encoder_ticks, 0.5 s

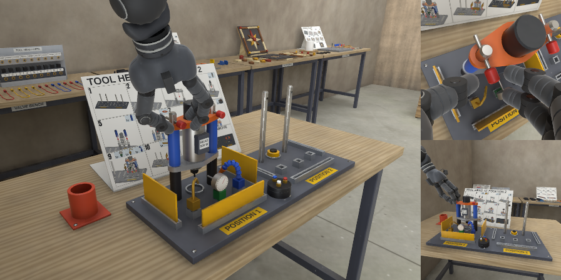R joints 123 -5 -129 107 -71 5 -63, 738 28 1015, 37 -38 -85, -29 -91 28, 28, tips 0 -26 177, 15 25 178, -15 25 178. Torso joints 712. Base. Camera 180 291 1213, 80 -48 -36, -51 -86 0
3446,1991,585,3267,1240,2105,1328,28,0,-26,177,15,25,178,-15,25,178,712,0,0,2048

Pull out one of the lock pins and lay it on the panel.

3442,1993,581,3266,1243,2099,1327,20,0,-21,176,15,20,177,-15,21,178,712,0,0,2048
